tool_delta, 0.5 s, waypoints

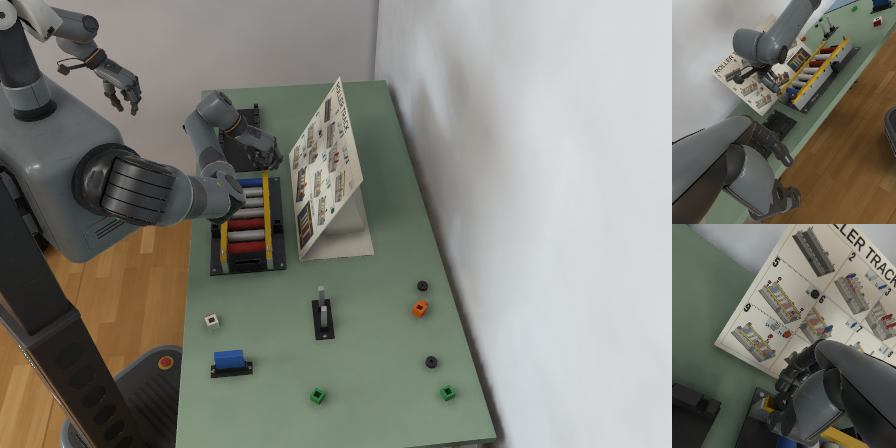R -190 1077 1258, 0 100 -1, 100 0 -5, 24, tips 17 26 123, 25 66 124, 6 68 124, -14 42 56. L -576 979 1377, 1 100 0, -98 1 20, 14, tips 17 -25 124, 25 -67 125, 6 -44 75, -13 -41 66. Base. Camera 1932, 1 72 69, 100 -1 0

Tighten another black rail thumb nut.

R499507500500500501505t501497500i500503500m500502500r500500507 L500500500500500500501t500500500i500500500m500500500r500500500 B500500500
